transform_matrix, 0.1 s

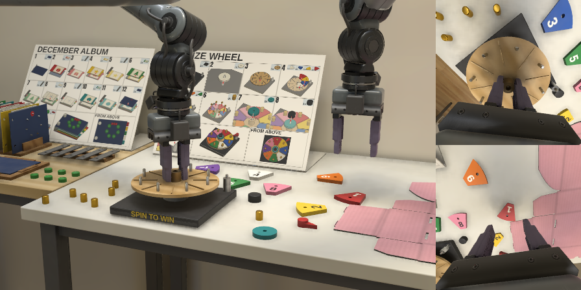R 439 -324 111, 0 0 -100, 3 -100 0, 61. L 270 0 68, 0 0 -100, 71 -70 0, 23. Base. Camera -765 -542 421, 89 39 -24, 40 -92 -1
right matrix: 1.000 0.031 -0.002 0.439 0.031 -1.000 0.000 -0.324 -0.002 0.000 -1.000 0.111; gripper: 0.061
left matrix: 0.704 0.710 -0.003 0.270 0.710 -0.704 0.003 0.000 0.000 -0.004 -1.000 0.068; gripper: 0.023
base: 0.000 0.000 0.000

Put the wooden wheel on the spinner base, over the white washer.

left matrix: 0.704 0.710 -0.004 0.270 0.710 -0.704 0.003 -0.001 -0.001 -0.005 -1.000 0.061; gripper: 0.000
